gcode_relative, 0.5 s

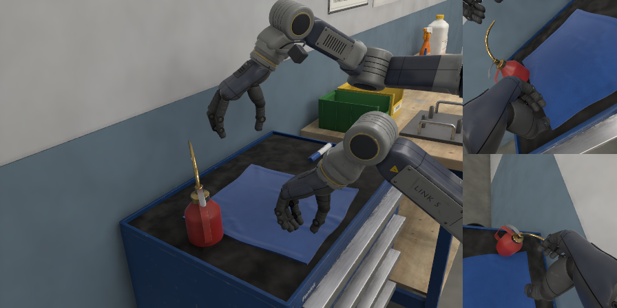R 610 -313 230, 1 -10 -99, 99 13 -1, 64, tips 15 7 124, 21 86 126, 4 87 125, -12 87 122, -27 88 110. L 512 -163 78, 0 0 -100, -69 72 0, 19, tips 15 -30 124, 21 -63 125, 4 -64 125, -12 -65 122, -28 -67 109. Camera 707 439 515, -9 -91 -41, -99 13 -6

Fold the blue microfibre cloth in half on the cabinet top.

T1 G91 G1 X76.0 Y48.3 Z-22.5 A-1.9 B-0.1 C2.2 S64.8
T2 G91 G1 X1.1 Y-4.2 Z-23.1 A-0.2 B0.3 C-0.3 S19.5
